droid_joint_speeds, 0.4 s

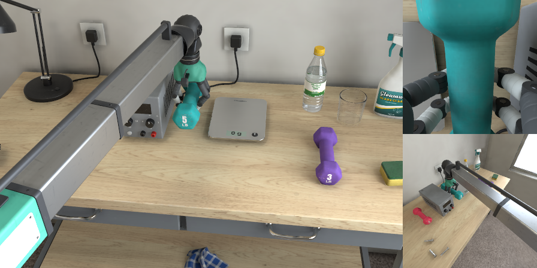R joints 13 242 316 0 -90 -103, 1062 -240 82, 0 0 -100, 0 100 0, 22, tips 18 -19 144, 18 19 146, -18 19 146, -18 -18 145. Torso joints 861. Camera -123 -462 895, 78 13 -61, 14 -99 -3

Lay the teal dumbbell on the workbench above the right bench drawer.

[0.03, -0.011, -0.011, 0.00, 0.00, -0.03, 0.94, 0.000, 0.000, 0.000, 0.000, 0.000, 0.000, 0.000, 0.000, 0.000, 0.000, 0.000, 0.000, 0.000]
